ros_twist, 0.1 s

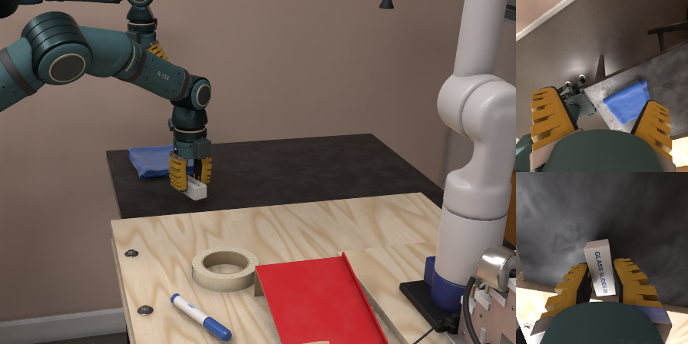R 625 -8 29, 0 0 -100, 93 38 0, 27. L 580 397 172, 0 0 -100, 82 -57 -1, 87. Camera 366 -1428 629, 26 89 -37, 96 -27 3

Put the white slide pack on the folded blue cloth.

right_twist: {linear: {x: -0.006, y: 0.075, z: 0.037}, angular: {x: 0.00, y: 0.01, z: -0.05}}
right_gripper: {position: 0.018}
left_twist: {linear: {x: 0.000, y: 0.000, z: 0.000}, angular: {x: 0.00, y: 0.00, z: 0.00}}
left_gripper: {position: 0.087}
